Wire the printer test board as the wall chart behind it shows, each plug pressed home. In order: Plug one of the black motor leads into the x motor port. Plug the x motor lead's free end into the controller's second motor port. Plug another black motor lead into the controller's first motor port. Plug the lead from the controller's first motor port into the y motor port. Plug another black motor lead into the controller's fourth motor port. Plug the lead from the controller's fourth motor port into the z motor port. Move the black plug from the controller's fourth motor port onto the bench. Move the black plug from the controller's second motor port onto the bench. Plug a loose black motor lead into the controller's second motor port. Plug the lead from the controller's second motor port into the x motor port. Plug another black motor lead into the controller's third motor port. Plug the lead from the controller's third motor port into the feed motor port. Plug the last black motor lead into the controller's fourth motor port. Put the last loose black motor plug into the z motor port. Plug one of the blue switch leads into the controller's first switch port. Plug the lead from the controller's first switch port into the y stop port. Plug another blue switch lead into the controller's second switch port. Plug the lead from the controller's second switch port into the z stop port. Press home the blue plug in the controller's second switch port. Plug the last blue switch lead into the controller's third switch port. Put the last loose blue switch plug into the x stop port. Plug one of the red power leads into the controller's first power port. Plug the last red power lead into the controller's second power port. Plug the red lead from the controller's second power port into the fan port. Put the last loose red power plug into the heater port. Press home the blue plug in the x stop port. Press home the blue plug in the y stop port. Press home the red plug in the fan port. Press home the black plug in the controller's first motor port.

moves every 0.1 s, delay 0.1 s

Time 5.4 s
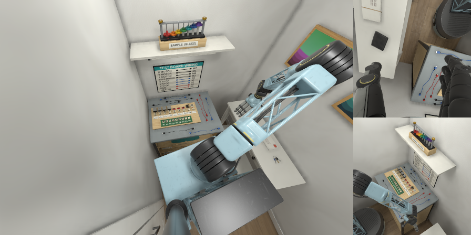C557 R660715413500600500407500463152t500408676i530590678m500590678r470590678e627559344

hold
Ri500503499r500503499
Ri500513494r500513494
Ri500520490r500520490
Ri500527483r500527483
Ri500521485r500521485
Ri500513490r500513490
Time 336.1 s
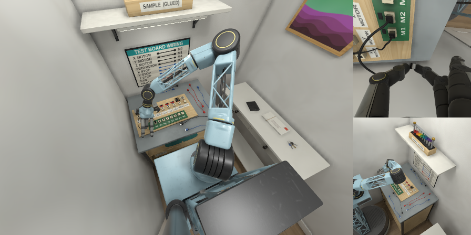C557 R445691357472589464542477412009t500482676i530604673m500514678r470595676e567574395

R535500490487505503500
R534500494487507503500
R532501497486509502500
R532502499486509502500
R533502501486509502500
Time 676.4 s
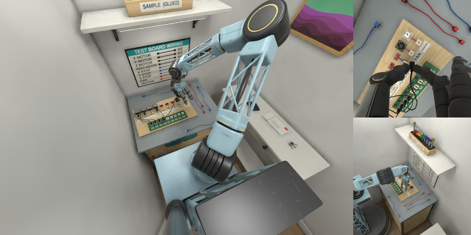C557 R506683428507599511581500441006t500482676i530607671m500511677r470594676e578543371

hold
hold
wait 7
R495499504500497500500
R488498509500493500500e501510508
R480497514500489500500
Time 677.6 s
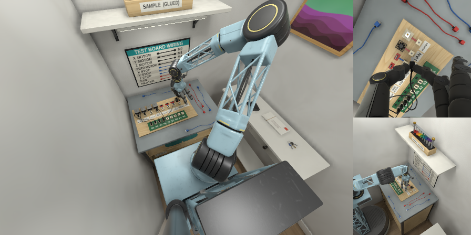C557 R505683429507599511583500444006t500482676i530607671m500511677r470594676e578544373

R475497517500486500500t500509496m500488495r500501500
R471497518500484500500t500511496m500486494
R470498516500484501500t500512495m500483492
R470499512500484501500t500514494m500481491
R470498509500484501500t500515493m500478489
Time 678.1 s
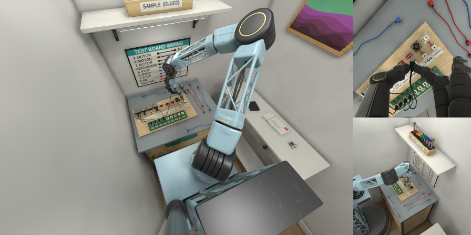C557 R493682437504599512593500464005t500483676i530607671m500511676r470595676e575551379

R469497506500484500500t500516493m500477489
R470498504500484500500
R470499501500484500500
R470499499500484500500
R468498498499484500500
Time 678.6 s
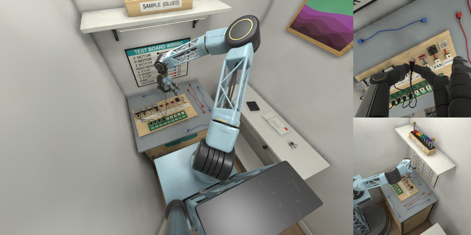C557 R476681440500599512600500496004t500483675i530607671m500511677r470595676e566558387

R467498496498485500500
R466499495498485500500
R465499493498484500500
R463498490498484500500
R464498487498484500500
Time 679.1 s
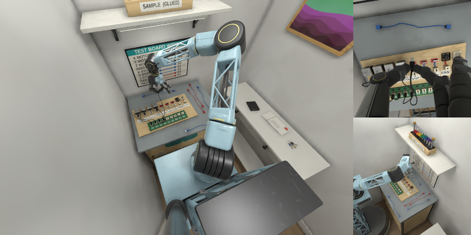C557 R460680437498600508598500521004t500484675i530607671m500511677r470595676e559563392

R466499485498485500500
R467500481497485499500
R465498477495485498500
R463496472494486496500
R464496468493487495500t500510496m500483492r500499500
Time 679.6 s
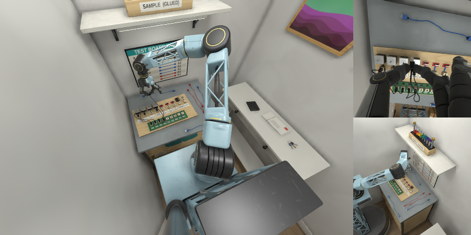C557 R440679427499600501587500550004t500484675i530607671m500511677r470595676e543570397

R467496468493487495500t500505498m500490496
R478499473492489495500
R490502480491492494500
R500506485490498493500t500507498m500489495r500501500
R504509487489503491500
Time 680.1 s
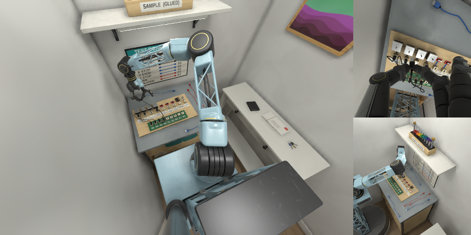C557 R429679413510599488576500565006t500483675i530607671m500512677r470594676e529576399

R506512488488505490500t500509497m500486494
R506513489488506490500t500511495m500484492
R507513492488507491500t500513495m500481491
R509512495489508492500t500511496m500484493
R513511499489509493500t500509497m500486494r500499500
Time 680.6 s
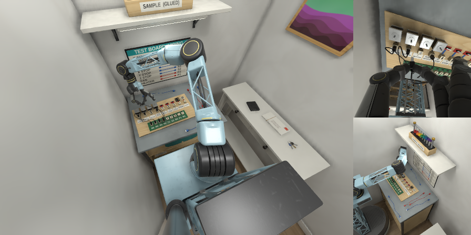C557 R432684407522592469582500558005t500483675i530607671m500511677r470595676e523584402

R517511503489509493500t500507497m500489495
R519513505488509493500
R518516504489509494500t500506498m500490496
R514519501491508495500t500507497m500489495r500501500
R510520499493506496500t500506498m500490496
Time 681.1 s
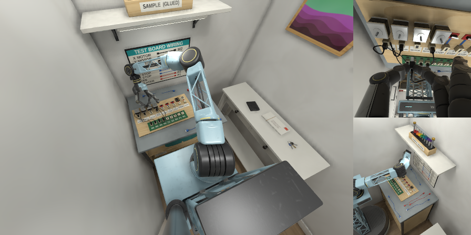C557 R440690408526581447590500544006t500483676i530607671m500512677r470594676e524595405

R506519499496503497500
R503517499498502498500
R502509500499501499500
R501503500
hold
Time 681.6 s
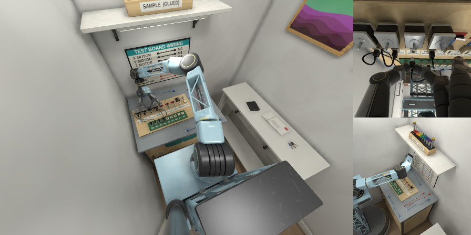C557 R443699407526576440593498538006t500483676i530607671m500512677r470595676e524603407

hold
hold
hold
hold
hold
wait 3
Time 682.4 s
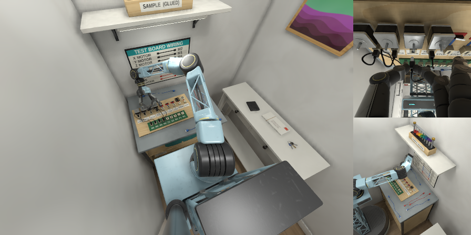C557 R443699407526576440593498538006t500483676i530607671m500512677r470595676e524603407

hold
hold
hold
hold
hold
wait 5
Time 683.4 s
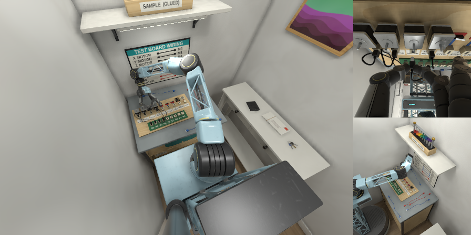C557 R443699407526576440593498538006t500482676i530607671m500512677r470595676e524603407

hold
hold
hold
hold
hold
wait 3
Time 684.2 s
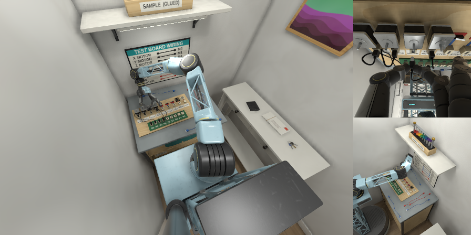C557 R443699407526576440593498538006t500482676i530607671m500512677r470595676e524603407

hold
hold
hold
hold
hold
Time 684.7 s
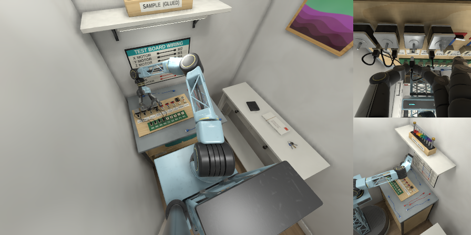C557 R443699407526576440593498538006t500482676i530607671m500512677r470595676e524603407

hold
hold
hold
hold
hold
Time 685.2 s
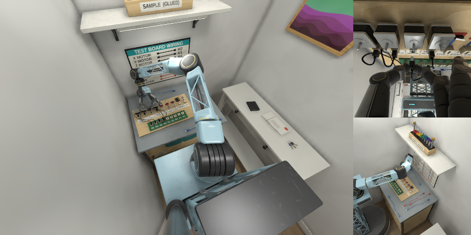C557 R443699407526576440593498538006t500482676i530607671m500512677r470595676e524603407

hold
hold
hold
hold
hold
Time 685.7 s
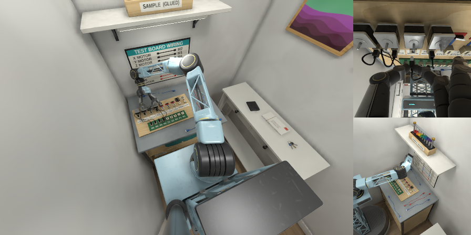C557 R443699407526576440593498538006t500482676i530607671m500512677r470595676e524603407

hold
hold
hold
hold
hold
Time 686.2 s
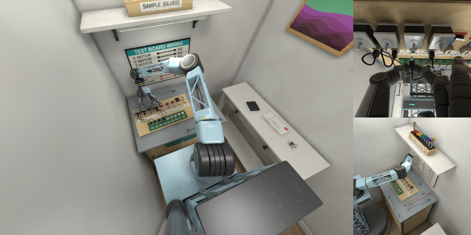C557 R443699407526576440593498538006t500482676i530607671m500512677r470595676e524603407

hold
Rt500508497
Rm500493497
Rt500507498
R500500500500499499500
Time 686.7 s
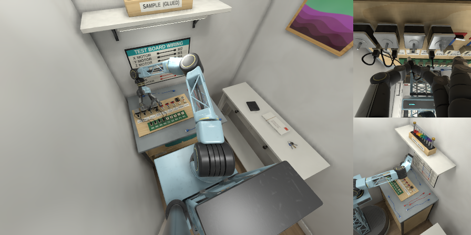C557 R443699407526576440593498538001t500485675i530607671m500509676r470595676e524603407

R500500500500498497500
R499500500500497495500m500492497
R499501500501496493500
R498502500501495490500m500491497
R498503500501493488500
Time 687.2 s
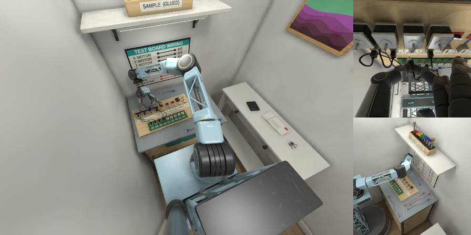C557 R443699407533574441591492541000t500486675i530607671m500510677r470595676e519604406

R498504500501493488500t500507497m500490496
R498505500501493488500t500509497m500487494
R498504500501493489500t500508497m500488495r500499500
R497505500501494491500t500508497m500487494
R498504499501495493500
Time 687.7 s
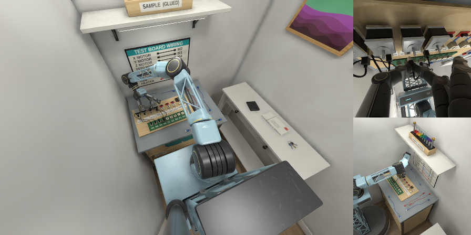C557 R443701408553566447582474551000t500488675i530607671m500510677r470594676e502607403

R500503500501497495500t500506498m500490496
R500502499501498496500
R500500500r500501500
hold
hold
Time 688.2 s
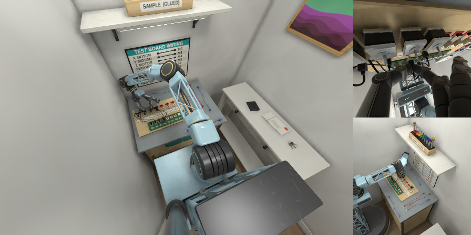C557 R442702408561562451577466554000t500488675i530607671m500510677r470594676e496609401

hold
R500500500500498501500
R500500499501496502500e498490498
R500500498502495503500e496483497
R499499498503493504500t500507497m500488495
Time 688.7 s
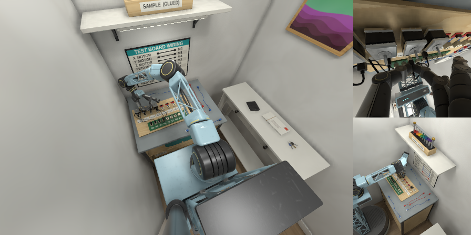C557 R442702408562563454576467557000t500488675i530607671m500510678r470595676e495606400

R500500498503492505500e500483497
R500501499504492505500t500509496m500485493
R500501498503493504500t500510496m500483492
R499500499502494503500t500512495m500480490
Rt500507497m500487494r500499500
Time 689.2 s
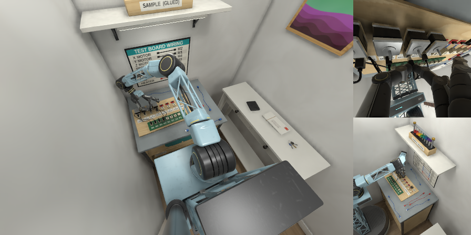C557 R442702407563570465570470565000t500488675i530607671m500510678r470595676e496599399

R500500500501499501500t500506498m500489495
R500499499
Rr500501500
hold
hold
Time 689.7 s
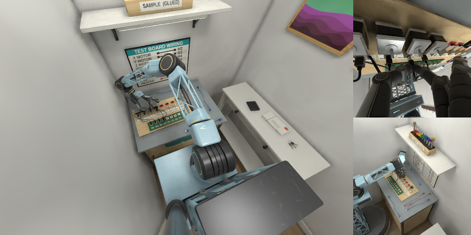C557 R442702407562571467569470566000t500488675i530607671m500510678r470594676e496598399

R501501500
R501502500
R501503500
R500504500
R500504500
R500503500
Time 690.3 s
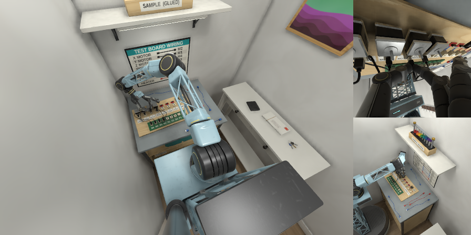C557 R442703407562571467569470566000t500488675i530607671m500510678r470595676e496599399

R501503500t500507497m500487494
R501504499t500509496m500485493
Rt500510496m500482492
Rt500512495m500480490
R501502500t500513494m500477489
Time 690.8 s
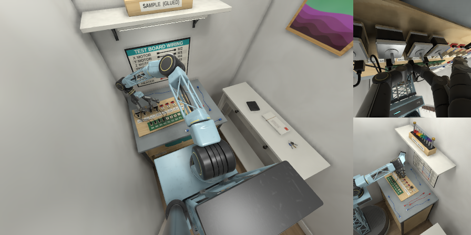C557 R442704407562571467569470566000t500489675i530607671m500510678r470595676e496599399

Rt500515493m500475487
hold
hold
R501503499
R501504499t500514493i500501499
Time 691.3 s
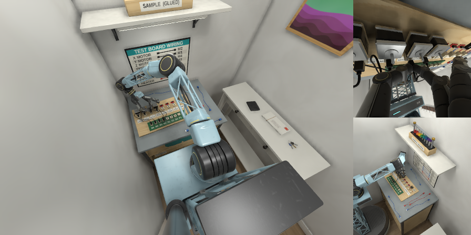C557 R442704407562571467569470566000t500489675i530607671m500510678r470595676e496600399

R501504499500501501500t500509496i500505496m500482491r500508496
R501504499500502502500t500502499i500510493m500493497r500519489
R502503500499505504500t500493501i500519485m500505500r500522486
R503503500498507507500t500495501m500503500r500516489
R505502501497510510500t500492502i500510491m500506501r500512491
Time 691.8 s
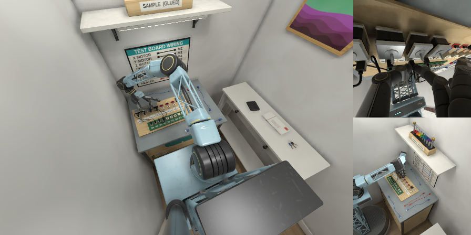C557 R442705407558573464573473563002t500487675i530617664m500512677r470614665e498599400

R506501501497512512500t500495501i500505496
R505502501497513513500t500494500i500505496m500509502r500506495
R505503501497513513500t500494500m500513502
R504504499497512512500t500495500i500503497m500513503
R504504499497511511500m500506501
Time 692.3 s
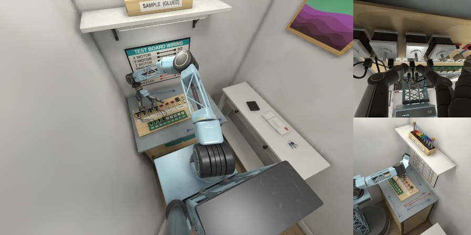C557 R443705407534581451588492547021t500478676i530624657m500523678r470624657e515598404

R503504498498507507500m500499500
R502504498m500496499
R500504497
hold
hold
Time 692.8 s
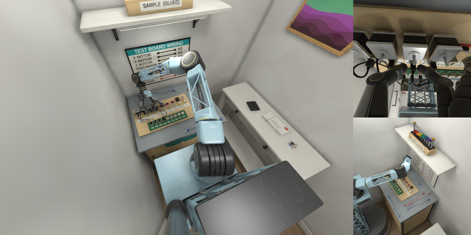C557 R444707406523582447592500540023t500476676i530625657m500523678r470625657e525599406

hold
hold
R501499500t500501500m500499500
R502499500t500502500m500498500
R501499500t500505500m500495500
Rt500505500m500495500
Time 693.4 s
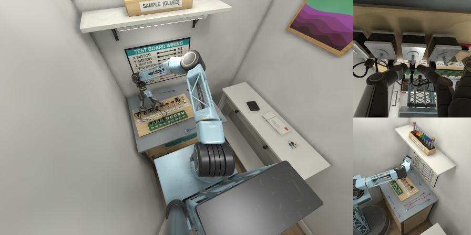C557 R445707406523582447592500540021t500477676i530625657m500521678r470625657e525599406

Rt500505500m500495500
Rt500505500m500495500
Rt500505500m500495500
Rt500506498i500499501m500492497r500499501
Rt500516492i500493506m500476488r500495504
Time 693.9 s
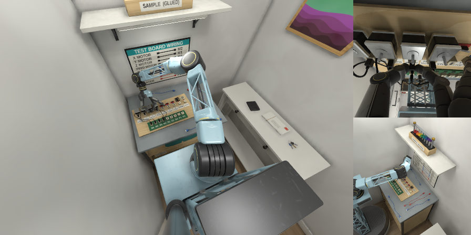C557 R445707406523582447592500540010t500483677i530625657m500516679r470625657e525599406

Rt500525486m500462477r500493506
Rt500527485i500492506m500459475r500492506
Rt500527485i500492506m500459475r500492506
Rt500527486i500492506r500492506
R501499501i500492505r500492505
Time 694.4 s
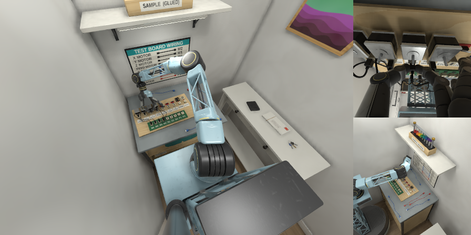C557 R445707406523582447591500540007t500484675i530614665m500515677r470614665e525599406

Ri500492505r500492505
Ri500492505r500492505
R501500501i500492505r500492504
R500501501i500492504r500492504
R501502501r500493504
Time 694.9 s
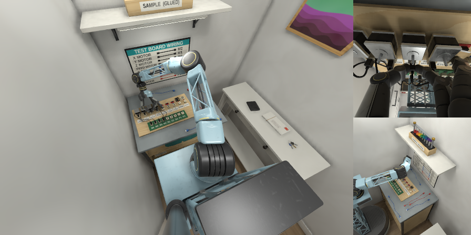C557 R445707406523582447591500540007t500484675i530600674m500515677r470601673e525600406

R501503501i500496502r500495503
R501505500i500497501r500496502
R502507500
R501508500
R501508500
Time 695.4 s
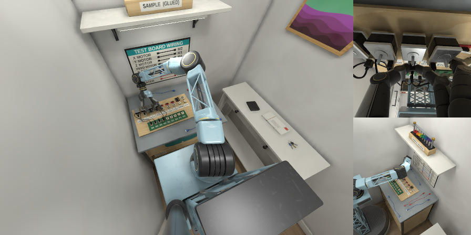C557 R444708407523582447591500540007t500484675i530595676m500514677r470595676e525600406

R501508500
hold
R501503501
R502500501
R502499501
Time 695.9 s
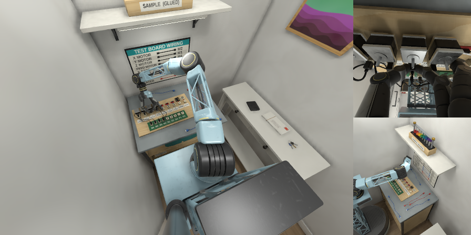C557 R444709407523582447592500540007t500484675i530595676m500514677r470595676e525601406

R502497501
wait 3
R501498501t500514494m500478490
R501499501t500501500m500499500
Rt500499500m500501500
R501498501
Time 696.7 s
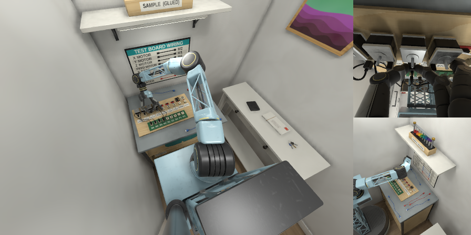C557 R445709407523582447592500540010t500482676i530595676m500515678r470595676e525600406

R500494503t500500499m500500499
R499490505m500501500
R498483507t500499499m500503500
R497478509t500500499m500502500
R495472511t500496500i500507497m500504500r500507497
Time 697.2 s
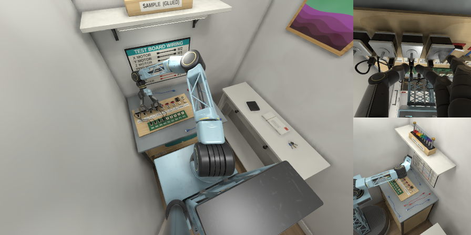C557 R444703409523582447592500540014t500481675i530595676m500518678r470595676e525598406

R493469513t500495500i500516491m500505500r500516491
R493472511t500495500i500517490r500517490
R495479508i500516489r500516490
R497487504i500512491r500512492
R499493503i500509493r500510492
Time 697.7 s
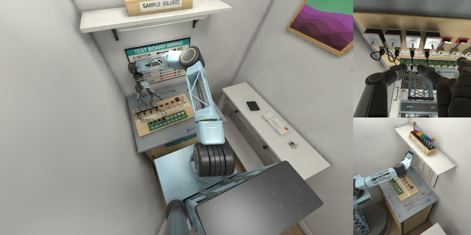C557 R441690414523582447592500540024t500475675i530617663m500523678r470617663e523593404

R500497501i500506496r500507494
Ri500504497
Ri500502498
hold
R501500500r500501499
R503497499503502500500
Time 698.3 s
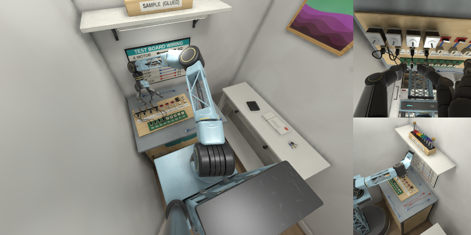C557 R441689414523582447592500540025t500475675i530624657m500523678r470624657e523592404

R507492497506504501500i500501500
R513486494509507503500
R518482493512509504500
R521481493514510504500
R522481492514510503500
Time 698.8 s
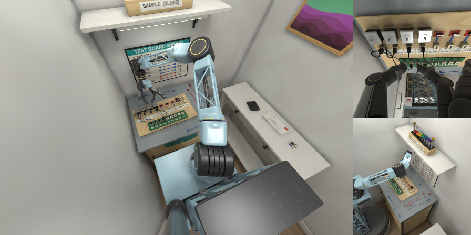C557 R447684412515589458595498530025t500475675i530625657m500523678r470625657e533581401

R524483492514510503500
R526484492514510504500
R529487493514510504500
R530490493513510503500
R531495494511512502500
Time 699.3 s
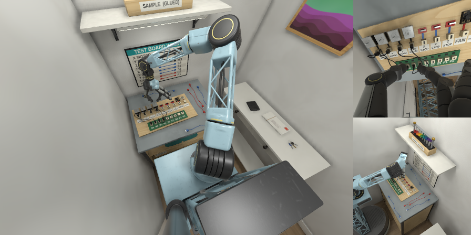C557 R461676409503598483599499510025t500475675i530625657m500523678r470625657e555553386

R531497495509514500500
R533498496507515499500
R535499496507515498500
R538501497506516498500
R541502498506516497500
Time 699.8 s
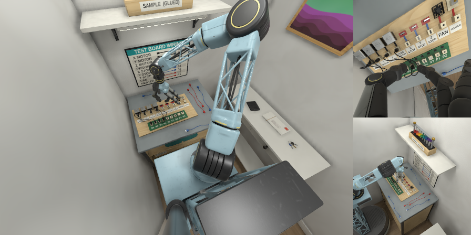C557 R477675407501600496599498486025t500475675i530625657m500523678r470625657e562540375

R543502499506516497500
R545502498506516498500
R547501496506516498500
R549502496506516497500e501475471
R548501497506516497500
